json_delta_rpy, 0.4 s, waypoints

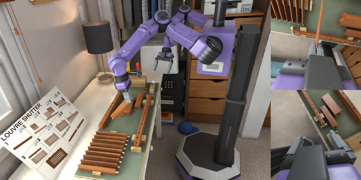R 371 78 201, 7 64 -77, 99 -12 -1, 94. L 415 498 211, -16 -4 -99, 22 -97 0, 7. Base. Camera 5 1208 746, 40 -77 -50, -91 -41 -9

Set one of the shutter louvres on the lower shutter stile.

{"left": {"position": {"x": -4.2, "y": -55.7, "z": 32.9}, "rotation": {"roll": -5.7, "pitch": 24.3, "yaw": -1.2}, "grip": 0.01}}
